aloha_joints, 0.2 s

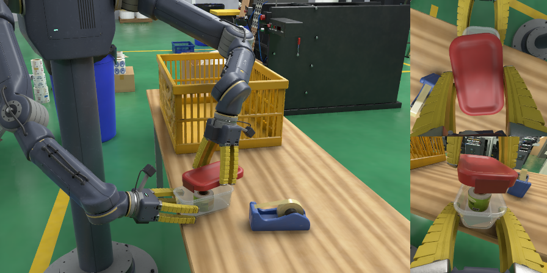R joints 44 3 -53 32 142 -67 91, 670 98 22, 8 95 -29, 100 -8 0, 76. L joints 66 32 -83 74 105 -81 -21, 674 178 93, 2 -25 -97, -99 -10 0, 94. Camera 1508 -366 603, -79 49 -37, 53 85 0
[1.155, 0.552, -1.450, 1.293, 1.840, -1.414, -0.365, 0.85, 0.775, 0.051, -0.921, 0.559, 2.475, -1.171, 1.593, 0.69]

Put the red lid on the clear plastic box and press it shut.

[1.170, 0.498, -1.475, 1.251, 1.869, -1.436, -0.484, 0.73, 0.775, 0.051, -0.921, 0.559, 2.475, -1.171, 1.594, 0.59]
